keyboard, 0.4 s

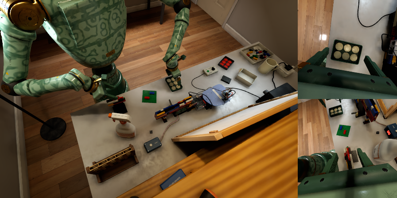R -156 652 406, 56 79 23, 38 0 -93, 60. L 212 773 617, 31 94 12, 39 -1 -92, 110. Base. Camera 855, 4 87 50, 100 -5 0

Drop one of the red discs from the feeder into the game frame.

R> a1 f6 x35 L> f6 x40
